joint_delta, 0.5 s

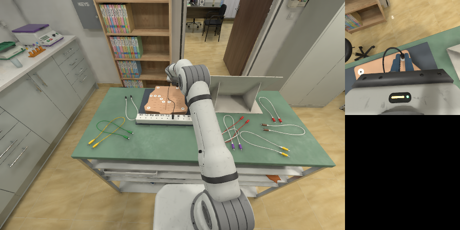R joints -12 56 64 -31 33 51, 858 113 87, 55 -16 -82, -28 -96 0, 11. Torso joints 541. Base. Head 0 48. Camera 3 150 690, 67 0 -74, 0 -100 0

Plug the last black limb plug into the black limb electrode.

R501506499497496503489 B500500500
